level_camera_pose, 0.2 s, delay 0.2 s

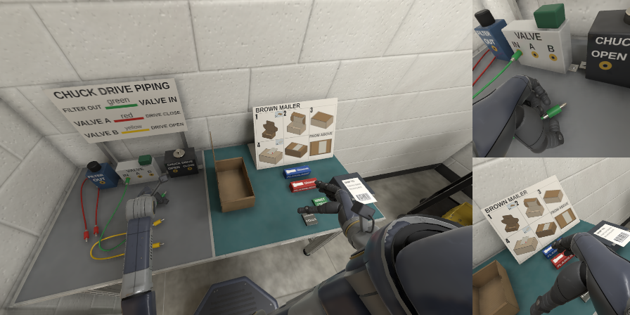R 227 462 255, -59 61 53, 66 -1 75, 96, tips 15 -12 123, 21 106 124, 4 106 125, -13 107 122, -28 104 102. L -321 660 362, 22 92 32, 83 0 -56, 15, tips 17 -26 106, 17 -68 108, 6 -43 74, -10 -41 66, -21 -39 60. Base. Camera 674, 0 74 67, 100 0 0
R557615314441561553566499575096t500500500i500500500m500500500r500500500l500500500 L420665340522592532583500444015t500500500i500500500m500500500r500500500l500500500 B500500500

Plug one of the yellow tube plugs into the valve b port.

L424669339522592532583499444015l499500499
